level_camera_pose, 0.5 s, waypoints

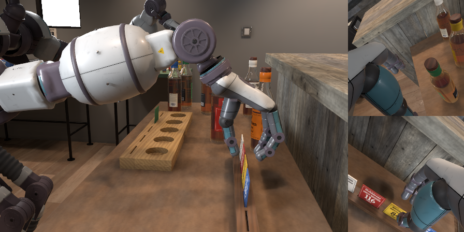R 155 236 636, 0 100 1, 100 0 -9, 30, tips 22 33 153, 30 83 154, 5 83 155. L 30 97 1534, 0 100 0, -100 0 1, 119, tips 21 14 152, 30 -130 154, 6 -130 154. Camera 335, 0 25 97, 100 0 0
R539559409500600501600500491030t500500500i500500500m500500500 L507524633500600500400500501119t500500500i500500500m500500500

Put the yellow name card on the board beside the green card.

R539563409500600501600500491023t500503500i500499500m500497500
